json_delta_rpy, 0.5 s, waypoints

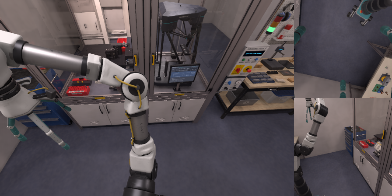R 365 -233 869, 0 0 -100, 0 100 0, 175, tips 0 -96 200, 83 48 200, -83 48 200. Base. Head -80 49. Camera -12 -85 1294, 11 -65 -76, -99 -17 0

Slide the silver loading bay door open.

{"arm": {"position": {"x": 41.7, "y": -33.0, "z": -17.9}, "rotation": {"roll": 5.3, "pitch": -5.8, "yaw": 11.5}, "grip": 0.85, "thumb": {"thumb_x": 0.0, "thumb_y": 16.6, "thumb_z": 0.2}, "index": {"index_x": -14.3, "index_y": -8.4, "index_z": 0.3}, "middle": {"middle_x": 14.3, "middle_y": -8.4, "middle_z": 0.3}}, "base": {"forward": -0.1, "left": 0.0, "turn_left": 0.0}, "head": {"pan": 0.1, "tilt": 0.0}}
